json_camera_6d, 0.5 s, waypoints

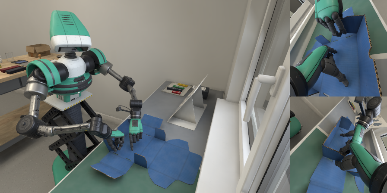R -151 271 948, 12 93 35, 50 -36 79, 2, tips 13 37 124, 23 54 125, 3 55 126, -9 42 56, -22 42 51. L -72 263 1052, -2 90 43, -1 -43 90, 77, tips 15 17 120, 15 -106 123, 6 -44 74, -10 -41 66, -21 -39 59. Base. Camera 710, 3 -90 -44
{"right": {"position": [-0.151, 0.271, 0.948], "rotation": [-0.857, -0.080, 0.509, 0.501, -0.364, 0.785], "gripper": 0.002, "thumb": [0.013, 0.037, 0.124], "index": [0.023, 0.054, 0.125], "middle": [0.003, 0.055, 0.126], "ring": [-0.009, 0.042, 0.056], "little": [-0.022, 0.042, 0.051]}, "left": {"position": [-0.072, 0.263, 1.052], "rotation": [-1.000, -0.015, -0.023, -0.014, -0.433, 0.901], "gripper": 0.077, "thumb": [0.015, 0.017, 0.120], "index": [0.015, -0.106, 0.123], "middle": [0.006, -0.044, 0.074], "ring": [-0.010, -0.041, 0.066], "little": [-0.021, -0.039, 0.059]}, "base": [0.000, 0.000, 0.000]}

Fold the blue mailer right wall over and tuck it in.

{"right": {"position": [-0.145, 0.226, 0.921], "rotation": [-0.856, -0.066, 0.513, 0.500, -0.360, 0.788], "gripper": 0.028, "thumb": [0.015, 0.025, 0.124], "index": [0.023, 0.068, 0.125], "middle": [0.005, 0.068, 0.125], "ring": [-0.010, 0.041, 0.062], "little": [-0.021, 0.040, 0.055]}, "left": {"position": [-0.074, 0.274, 1.063], "rotation": [-0.999, -0.025, -0.020, -0.006, -0.478, 0.878], "gripper": 0.062, "thumb": [0.015, 0.016, 0.121], "index": [0.019, -0.095, 0.127], "middle": [0.006, -0.043, 0.074], "ring": [-0.010, -0.040, 0.066], "little": [-0.021, -0.039, 0.059]}, "base": [0.000, 0.000, 0.000]}
